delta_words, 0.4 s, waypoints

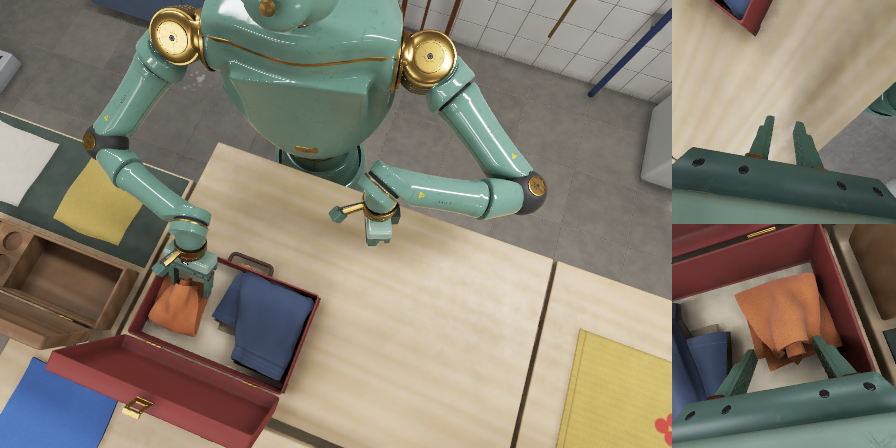R -351 1028 155, -21 83 -51, -93 -1 38, 78. L 82 905 251, -2 99 -17, -3 17 99, 28. Base. Camera 1060, 0 96 29, 100 0 0

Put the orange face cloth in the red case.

R left 1 up 5 away 1 tipaway 2 tipright 1 L right 0 B500500500
